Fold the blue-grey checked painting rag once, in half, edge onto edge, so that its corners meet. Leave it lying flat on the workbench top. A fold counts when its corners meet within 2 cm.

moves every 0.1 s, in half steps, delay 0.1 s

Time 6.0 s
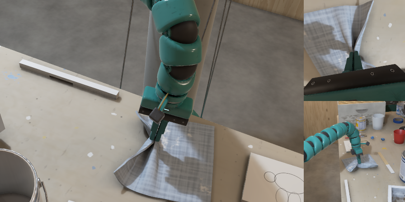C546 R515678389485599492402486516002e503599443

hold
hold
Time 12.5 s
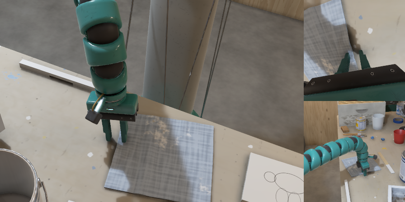C546 R492687393511599488402512514028e470606451

hold
R502502499500500500472
hold
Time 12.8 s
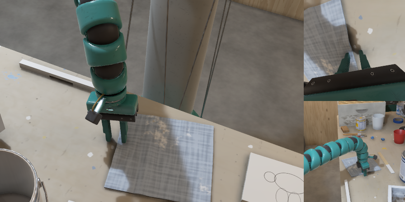C546 R492687393510599488402512514028e470606451

hold
hold
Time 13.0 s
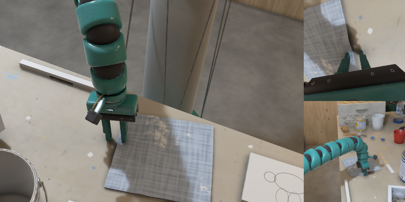C546 R492687393510599488402512514028e470606451

hold
hold
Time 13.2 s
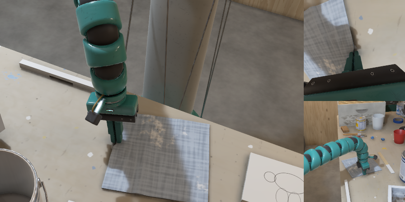C546 R493687392511599488402512514003e470606451

hold
hold
R499494503502496508500
